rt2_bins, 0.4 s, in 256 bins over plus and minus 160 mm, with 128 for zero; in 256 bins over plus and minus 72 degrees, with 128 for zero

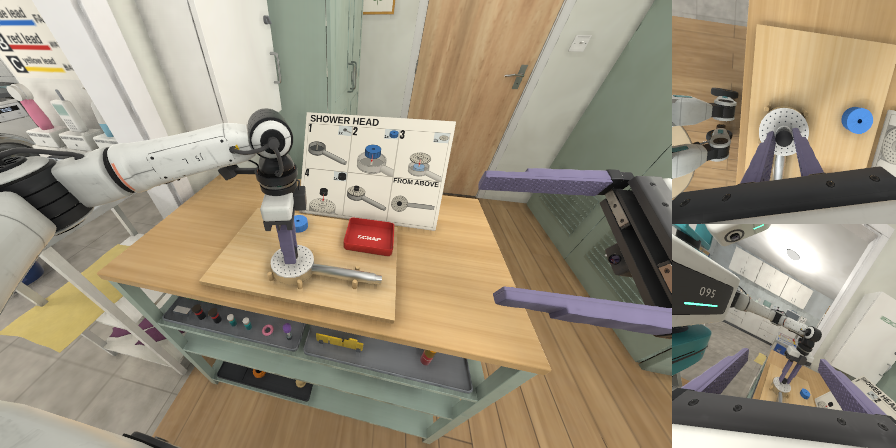R 380 -88 296, -7 100 -7, 94 9 34, 128. L 469 227 77, 0 0 -100, 94 35 0, 32. Camera 152 25 461, 73 22 -64, 29 -96 0

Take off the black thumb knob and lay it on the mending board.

0 128 128 128 128 128 128 0 128 128 128 128 128 118 168
